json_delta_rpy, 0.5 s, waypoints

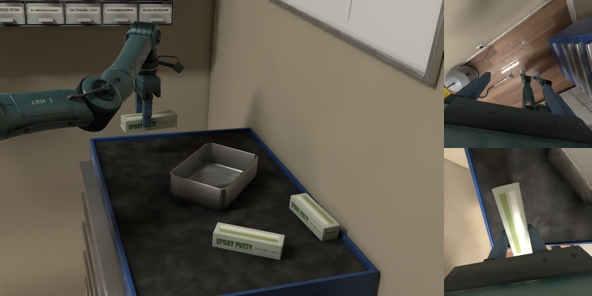R 630 -230 1065, 0 0 -100, -59 -80 0, 39. L 399 319 1194, 0 0 -100, 0 -100 0, 110. Camera -445 -947 1608, 82 38 -43, 45 -89 7

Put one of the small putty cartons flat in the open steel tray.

{"right": {"position": {"x": -40.0, "y": -201.2, "z": 3.8}, "rotation": {"roll": -0.1, "pitch": -0.2, "yaw": 32.1}, "grip": 0.29}, "left": {"position": {"x": 0.1, "y": -0.2, "z": 0.0}}}
